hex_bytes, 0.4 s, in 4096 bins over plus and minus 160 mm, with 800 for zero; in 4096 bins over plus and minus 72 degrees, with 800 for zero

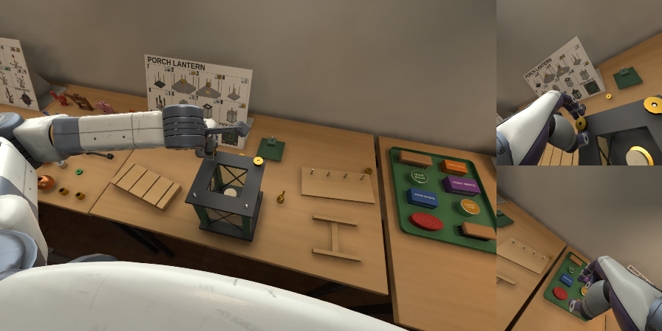R 482 348 187, 0 100 0, 26 0 97, 22, tips 15 21 124, 15 73 125, 6 43 74, -10 40 66, -21 40 59. L -101 469 376, 1 100 0, 5 0 -100, 31, tips 15 -24 124, 24 -70 125, 7 -69 125, -10 -41 66, -22 -39 60. Base. Head 14 55. Camera 1454, 0 82 57, 100 0 0

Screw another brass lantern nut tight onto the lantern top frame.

800800800800800800C528008008008008008008008008008008008008008008008038007FF7FD802636C6E7FD7BF80080082C800800831800800800800800800800800800800800800
